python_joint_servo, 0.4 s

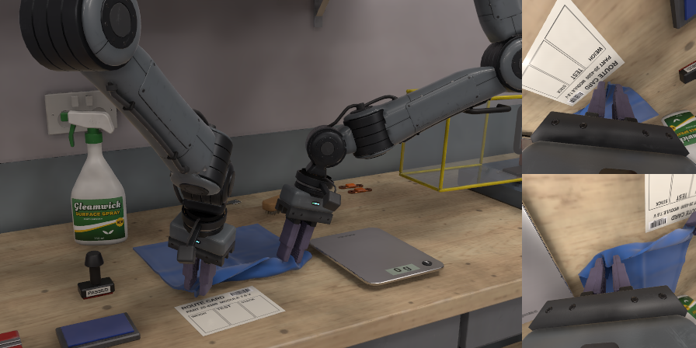R joints -20 17 -59 97 5 -54 59, 113 39 31, 7 31 -95, 8 95 31, 17. L joints -39 44 -45 109 22 -38 -12, 104 233 30, 30 -6 -95, 79 57 22, 17. Torso joints 742. Base. Camera -768 684 510, 80 -53 -29, -55 -83 0
right.servo_j([-0.350, 0.302, -1.023, 1.696, 0.088, -0.950, 1.031])
right.gripper.move(0.017)
left.servo_j([-0.686, 0.764, -0.778, 1.897, 0.376, -0.666, -0.217])
left.gripper.move(0.017)
torso.move(0.742)
base.move(0.000, 0.000, 0.000)

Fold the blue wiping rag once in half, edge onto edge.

right.servo_j([-0.347, 0.310, -1.051, 1.733, 0.132, -1.006, 1.017])
right.gripper.move(0.035)
left.servo_j([-0.710, 0.777, -0.754, 1.942, 0.360, -0.707, -0.164])
left.gripper.move(0.036)
